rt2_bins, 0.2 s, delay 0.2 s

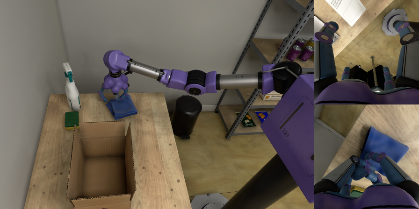R 698 -559 33, -4 1 -100, 16 99 1, 0, tips 0 23 145, 5 0 175, 0 -25 101, -60 0 179. L 444 406 299, 0 0 -100, 0 -100 0, 195, tips 0 110 179, 110 0 179, 0 -110 179, -110 0 179. Camera 781 300 940, -24 -64 -73, -97 21 13

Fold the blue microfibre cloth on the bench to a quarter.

0 128 128 127 128 128 128 255 128 128 128 128 128 128 128 128 128 128 128 128 128 128 128 128 128 128 0 128 128 128 128 128 128 128 128 128 128 128 128
